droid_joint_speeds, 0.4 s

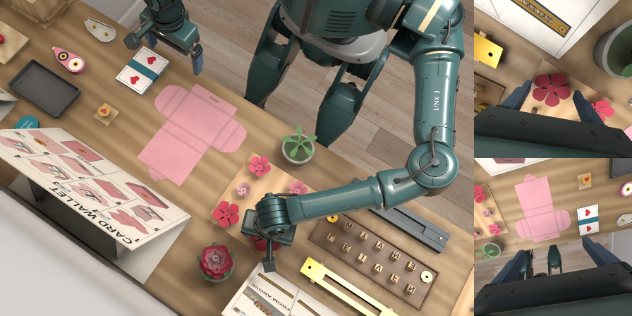R joints 84 48 -59 120 -79 115 -107, 367 -198 251, 0 0 -100, 0 -100 0, 110. L joints 86 29 -101 75 -90 77 -115, 543 166 35, 0 0 -100, 31 -95 0, 82. Torso joints 404. Base. Camera 769 217 1120, -30 -19 -94, -56 83 2

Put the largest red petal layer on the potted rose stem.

[0.00, 0.00, 0.00, 0.00, 0.00, 0.00, 0.00, 0.00, 0.00, 0.01, 0.00, 0.02, -0.01, -0.01, 0.01, 0.28, 0.000, 0.000, 0.000, 0.000]
